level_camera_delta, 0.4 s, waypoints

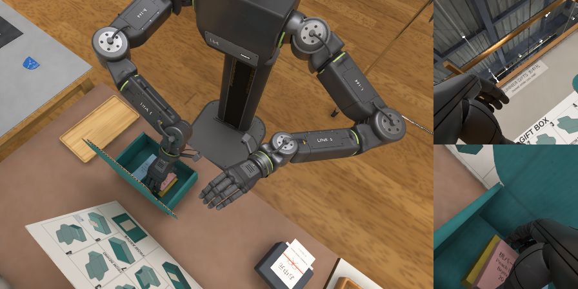R -122 821 245, -1 100 0, -61 0 -79, 78, tips 13 -6 105, 18 85 105, 3 84 105, -11 85 102, -23 84 88. L 21 553 133, -69 50 -53, 39 87 30, 57, tips 13 -6 104, 18 -75 106, 3 -75 105, -10 -76 102, -24 -78 91. Base. Camera 861, 5 91 42, 100 -6 0

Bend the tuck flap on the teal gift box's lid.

R499442502500500500499t500500500i500500500m500500500r500500500l500500500 L500500500500500500503t500502500i500499500m500500500r500500500l500500500 B500500500
